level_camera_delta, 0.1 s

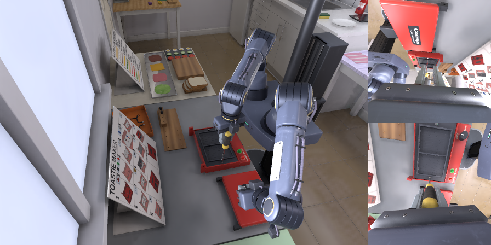R 161 677 620, 0 100 2, 91 0 41, 29. L 197 684 403, -14 71 69, -98 0 -20, 18. Base. Camera 1691, -1 69 73, 100 1 0

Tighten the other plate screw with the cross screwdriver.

R500499501500496500471 L500500500 B500500500
